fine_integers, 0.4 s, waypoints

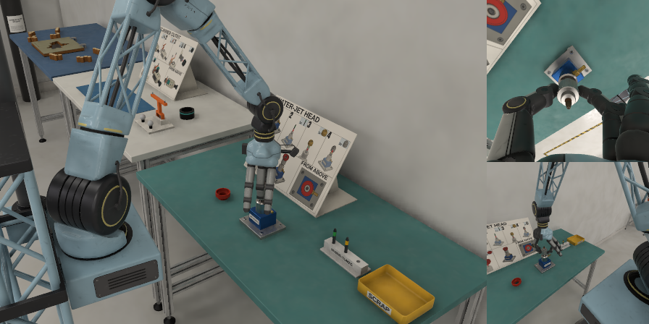R 584 154 935, 0 0 -100, -61 -79 1, 30, tips 0 -27 175, 30 111 167, 0 26 177, -30 111 168. Camera -50 -953 1734, 40 78 -48, 89 -46 0
58396,15376,93540,29686,-10143,-39,2977,0,-2730,17528,3034,11109,16749,0,2577,17674,-3034,11096,16791

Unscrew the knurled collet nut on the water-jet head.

58409,15394,93624,29916,-9715,-19,1503,0,-63,16456,3034,9801,17500,0,-1050,16036,-3034,9886,17428
